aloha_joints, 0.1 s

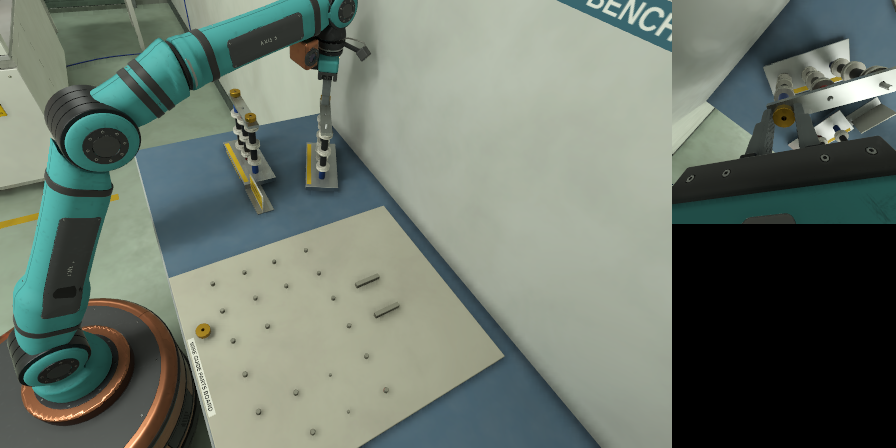R joints 0 25 56 0 98 -138, 893 4 198, 0 0 -100, -67 -74 0, 26. Base. Camera 304 -654 701, 48 45 -75, 76 -64 10
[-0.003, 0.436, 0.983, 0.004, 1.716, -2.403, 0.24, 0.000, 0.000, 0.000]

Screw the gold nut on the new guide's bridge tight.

[-0.005, 0.439, 0.979, -0.003, 1.723, -2.036, 0.00, 0.000, 0.000, -0.001]
